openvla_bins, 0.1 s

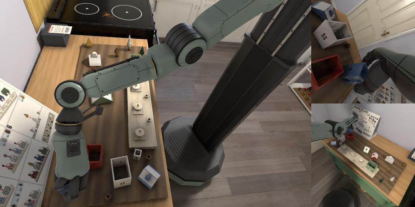R -264 221 542, -52 68 51, 48 73 -48, 76, tips 20 8 149, 31 103 150, 9 103 150, -13 48 79. Base. Camera 695, 15 -61 -78

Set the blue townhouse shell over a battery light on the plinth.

128 128 128 128 128 128 168 128 128 128 128 128 128 128 128 128 128 128 128 128 128 128
